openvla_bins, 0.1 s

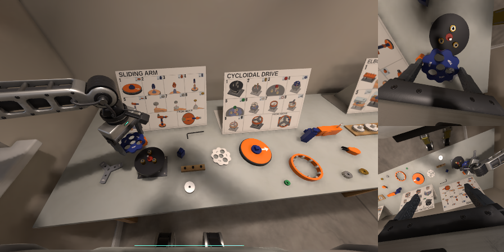R 17 -221 85, 0 66 75, -100 0 0, 110. L -208 55 459, -1 66 75, -39 69 -61, 87. Base. Head 0 49. Camera 530, 0 -66 -75

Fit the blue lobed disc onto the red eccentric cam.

128 128 128 128 128 128 255 142 137 126 128 141 142 179 128 128 128 128 128
